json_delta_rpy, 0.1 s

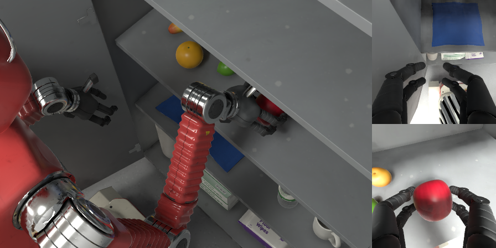R 577 -210 830, 66 -21 -72, -30 -95 0, 66, tips 19 -44 146, 18 38 146, -18 38 146, -18 -40 146. L 351 194 634, 51 -3 -86, -5 -100 1, 34, tips 18 25 147, 18 -25 146, -18 -25 146, -18 25 146. Camera 30 -637 2071, 27 38 -88, 72 -69 -8

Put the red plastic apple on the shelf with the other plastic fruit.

{"right": {"position": {"x": 5.4, "y": -1.5, "z": -8.1}, "rotation": {"roll": 0.7, "pitch": 1.0, "yaw": -0.2}, "grip": 0.40}}
